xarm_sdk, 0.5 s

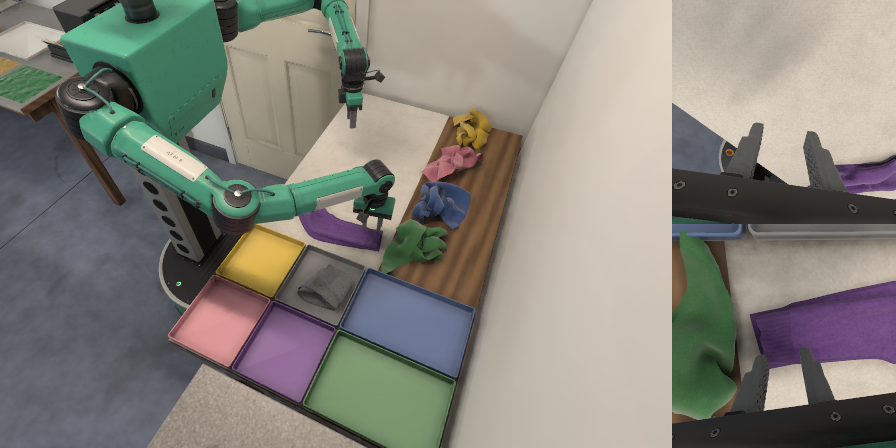R 686 11 69, 0 0 -100, -99 -17 0, 32. L 479 326 171, 1 -3 -100, 54 -84 3, 42. Base. Camera 894 -695 1013, -26 56 -79, 91 42 0
right.set_servo_cartesian([685.8, 10.6, 68.7, -180.0, 0.2, -80.1])
right.set_gripper_position(248)
left.set_servo_cartesian([478.5, 326.4, 171.3, 178.3, 0.2, 33.0])
left.set_gripper_position(323)
base.move(0.0, 0.0, 0.0)

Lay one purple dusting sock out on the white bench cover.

right.set_servo_cartesian([685.9, 10.7, 68.5, -180.0, 0.2, -80.1])
left.set_servo_cartesian([538.2, 420.7, 194.4, 179.2, 0.1, 26.1])
left.set_gripper_position(347)
base.move(0.0, -0.1, 0.0)
